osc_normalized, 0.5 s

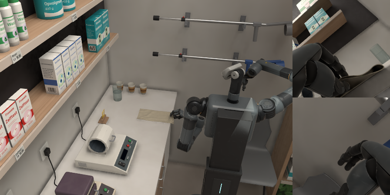R 519 -116 1183, 0 0 -100, 96 26 0, 60, tips 17 8 124, 27 85 124, 6 85 125, -13 40 67. L 369 381 935, 2 89 -45, -3 -45 -89, 6, tips 17 -36 124, 24 -57 125, 6 -60 124, -13 -40 67. Camera -1418 227 2238, 83 17 -54, 20 -98 0

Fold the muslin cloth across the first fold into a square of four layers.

[0.000, 0.000, 0.000, 0.000, 0.000, 0.000, -0.25, 0.000, 0.000, 0.000, 0.000, 0.000, 0.000, 0.000, 0.000, 0.000, 0.000, 0.000, 0.000, 0.000, 0.000, 0.000, 0.000, 0.000, 0.000, 1.00, -0.002, -0.034, 0.001, -0.004, 0.043, -0.005, 0.000, 0.046, 0.001, 0.000, 0.000, 0.000]
